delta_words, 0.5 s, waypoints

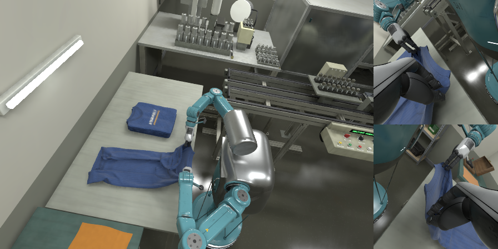R 145 1077 824, 0 100 0, -21 0 -98, 0, tips 15 38 125, 21 51 126, 3 47 124. L 134 1078 570, 0 100 0, -10 0 -99, 0, tips 14 -37 126, 21 -51 126, 3 -53 127. Base. Camera 1219, 9 73 68, 99 -13 0

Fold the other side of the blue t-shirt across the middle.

R left 38 up 5 away 2 cw 9 open 1t504530486i497479490m502493496 L left 39 up 5 away 2 ccw 9t504465484i497520490m502513494
